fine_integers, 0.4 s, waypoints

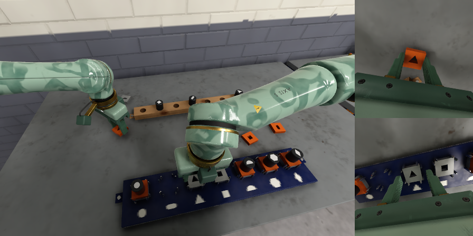R 312 -51 57, 1 1 -100, 20 -98 -1, 53. L 484 206 34, 0 -1 -100, 55 84 0, 39. Base. Head 0 49. Camera 173 1 442, 66 0 -75, 0 -100 0
31171,-5056,5662,-31192,-3088,-210,5252,48402,20640,3394,8954,30088,-73,3906,0,0,0,13,8514

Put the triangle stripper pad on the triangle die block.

37953,-9248,9292,-31073,-3956,-210,5251,44470,14992,5882,16369,26763,-65,3143,-2,7,0,39,8507
